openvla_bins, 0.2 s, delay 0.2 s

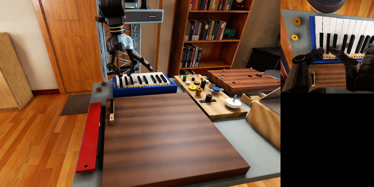R -75 -98 702, 10 84 53, 98 -18 10, 18, tips 0 -21 175, 30 122 159, 0 20 178, -30 122 159. Camera 337, 1 -86 -51

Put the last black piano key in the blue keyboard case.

123 146 98 127 128 130 30 128 128 128 128 128 128 128 128 128 128 128 128
